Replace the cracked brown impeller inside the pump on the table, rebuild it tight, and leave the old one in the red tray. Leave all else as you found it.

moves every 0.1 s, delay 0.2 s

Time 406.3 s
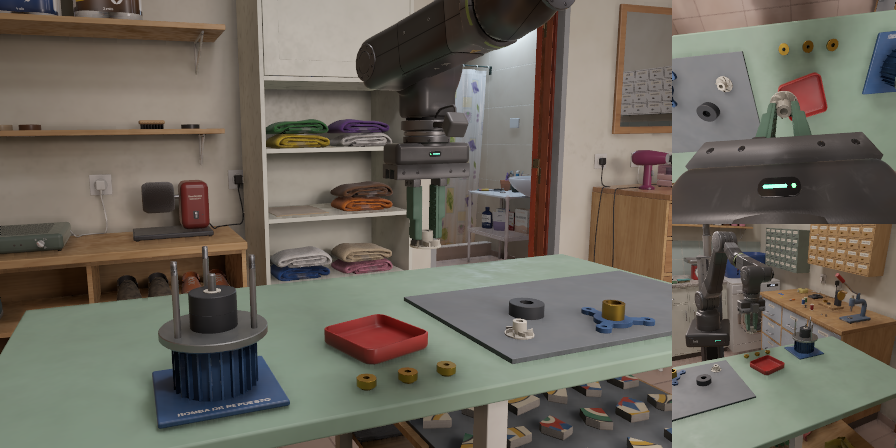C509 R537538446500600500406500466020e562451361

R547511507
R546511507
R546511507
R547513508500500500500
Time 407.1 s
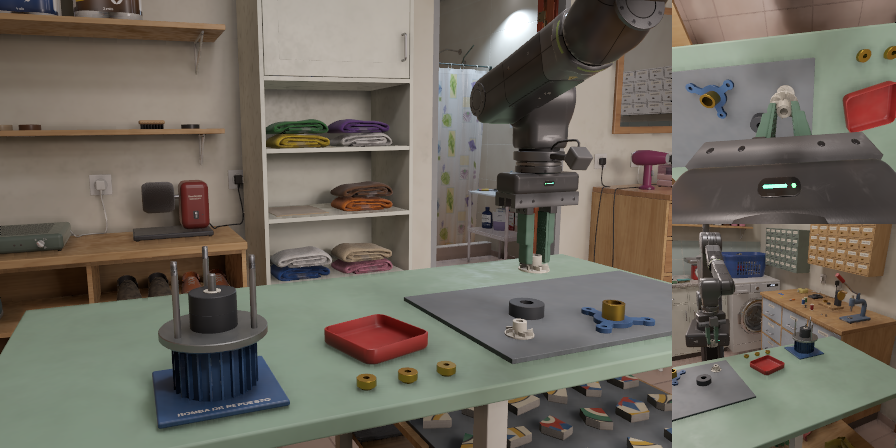C509 R578550454499600499406499466020e578454370

R517537503
R508534501
R502527498
R499518498
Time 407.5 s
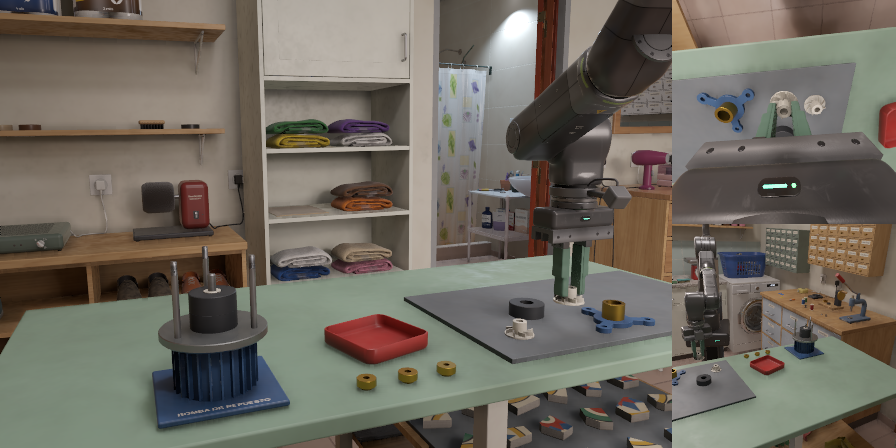C509 R589565456500600499406499466020e581460377

R499511498
R499505499
hold
hold
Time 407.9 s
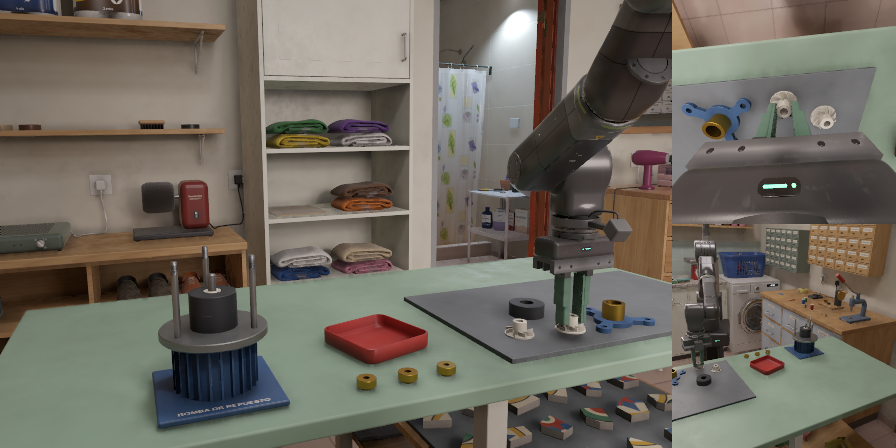C509 R589573456500600499406500466020e580462379

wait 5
R500500499
R500502499
R500503499
R500503499
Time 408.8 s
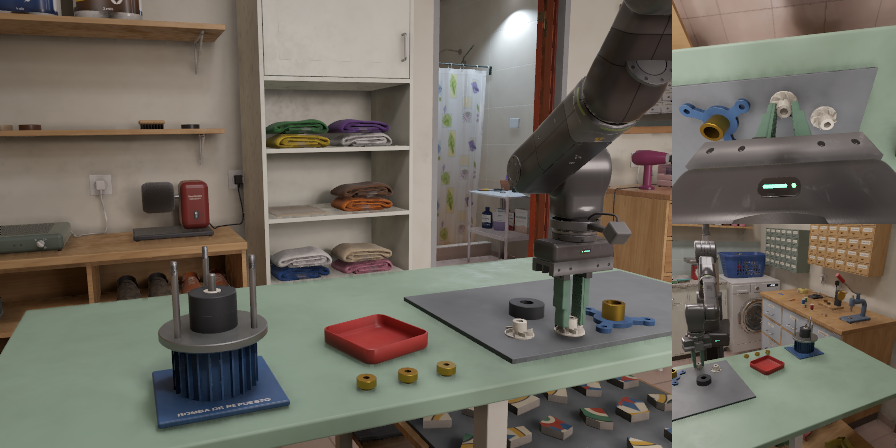C509 R589573456500600500406500466020e580462380

R500502499
R500502499
R500502499
R500499499
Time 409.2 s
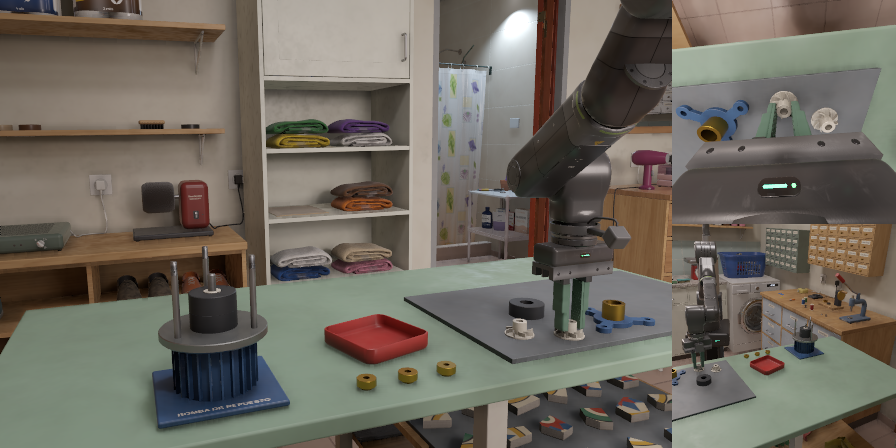C509 R588574456500600500406500466020e580463380

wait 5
R500499499500500500515
R500499499500500500512
hold
hold
hold
hold
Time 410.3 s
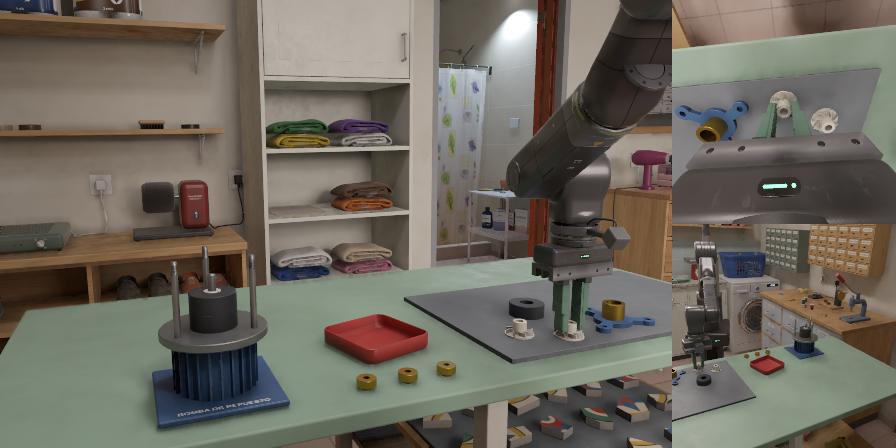C509 R588575456500600499406500466024e580463380

hold
R501495499
R500487499
R500477499
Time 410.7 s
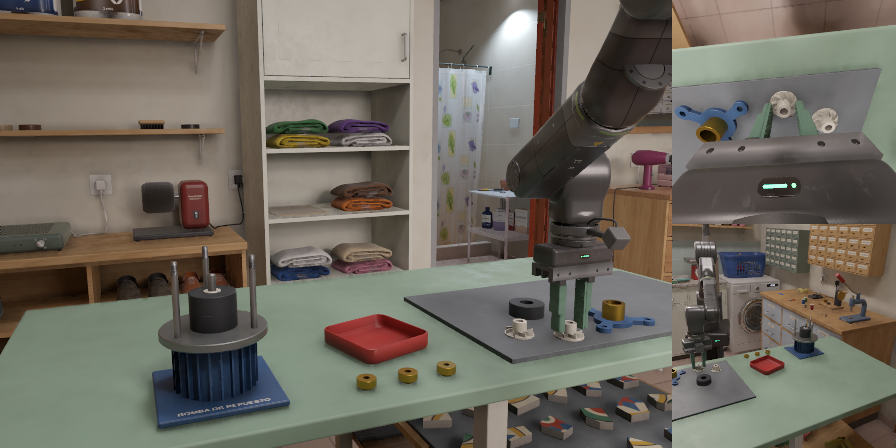C509 R588575456500600499406500466032e580463380

R500468499
R495460497
R485455495500500500504
R471460493
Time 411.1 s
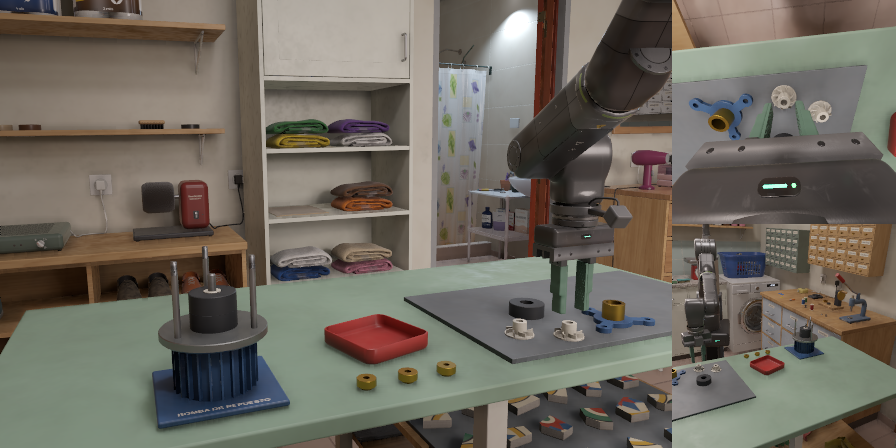C509 R588563455500600500406500466032e580457374

R459471490500500500509
R452479487
R450484486500500500505
R450486486
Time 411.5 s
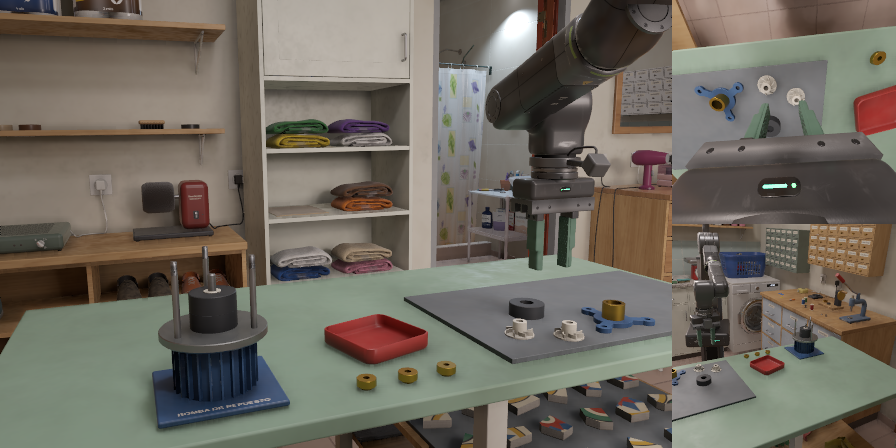C509 R574548452500600500406500466041e574452366

R451487486500500501504
R450487487
R449488488500499501505
R449487488
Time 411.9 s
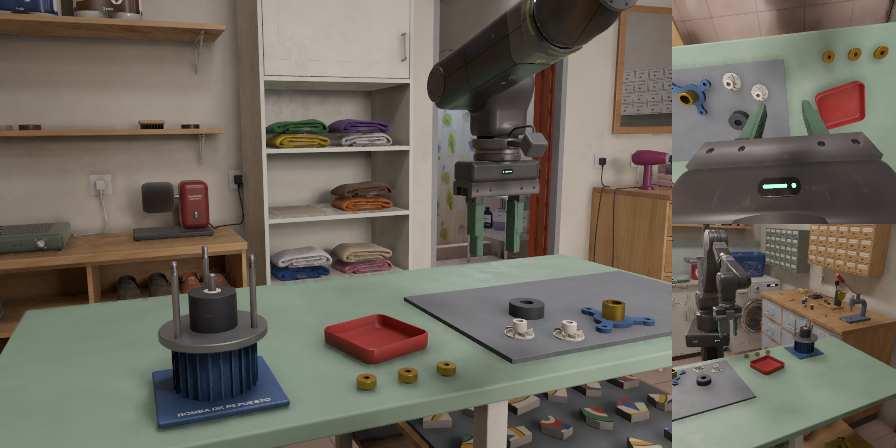C509 R551541446500600500406500466050e565450360

R450485488500500500505
R450484488
R451485488500500501504
R451486488
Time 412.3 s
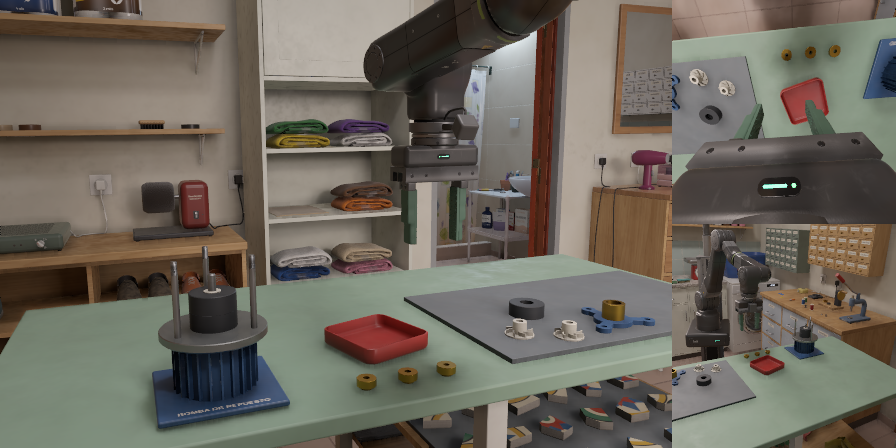C509 R531536442500600500406500465060e559450357

R451487488500500500503
R452489486
R452492484
R453492482
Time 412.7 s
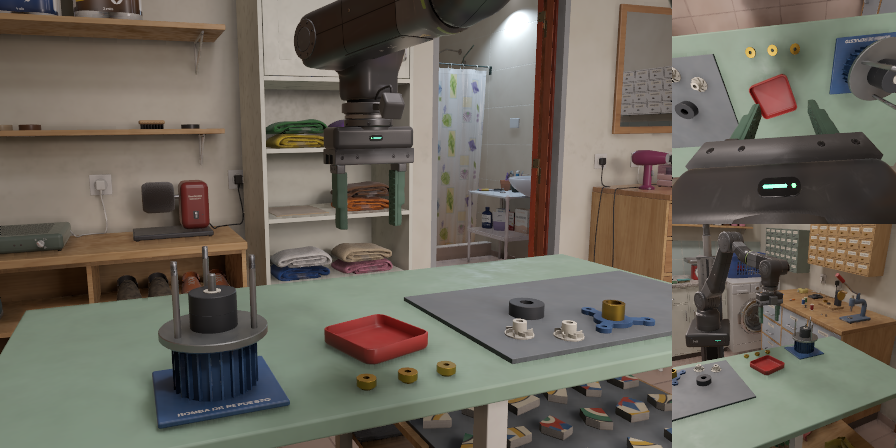C509 R505530436500600500406500466067e547453355

R453494479
R453495476
R454497475
R456499477
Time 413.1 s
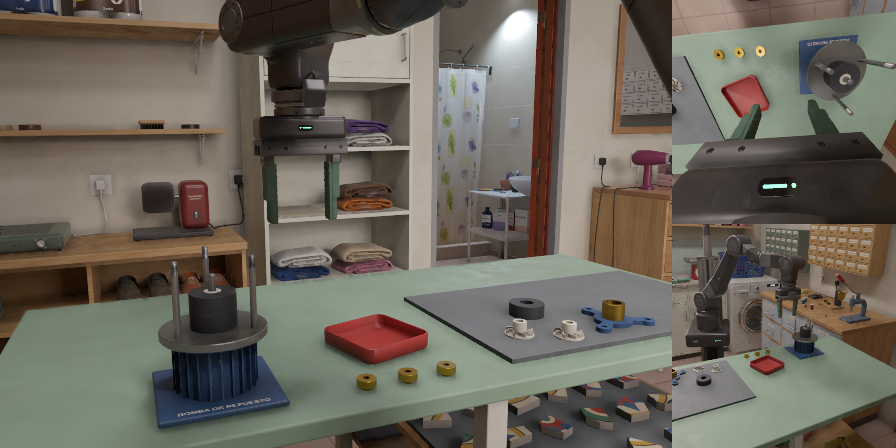C509 R487527429500600500406500466067e539456353

R459504478
R470512483
R485520491
R496521497
